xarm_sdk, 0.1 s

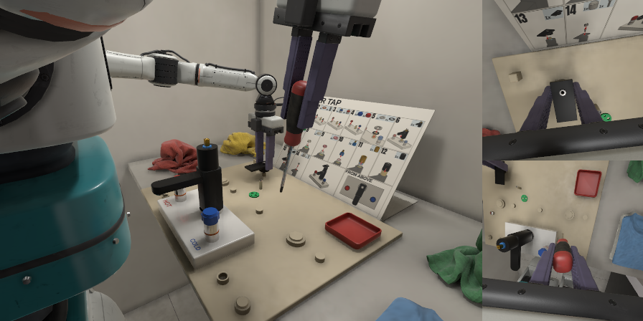R 395 -111 303, 0 21 -98, 0 -98 -21, 29. L 598 239 58, 0 0 -100, 0 -100 0, 41. Base. Camera 117 -397 382, 49 79 -36, 85 -53 -2
right.set_servo_cartesian([395.3, -111.4, 303.2, -167.8, 0.1, 0.1])
right.set_gripper_position(190)
left.set_servo_cartesian([597.5, 239.0, 58.0, -179.9, 0.0, 0.1])
left.set_gripper_position(273)
base.move(0.0, 0.0, 0.0)

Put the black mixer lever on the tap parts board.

right.set_servo_cartesian([395.2, -111.4, 303.4, -167.8, 0.1, 0.1])
right.set_gripper_position(2)
left.set_servo_cartesian([597.5, 239.5, 56.7, -179.9, 0.0, 0.1])
left.set_gripper_position(9)
base.move(-0.2, 0.0, 0.0)
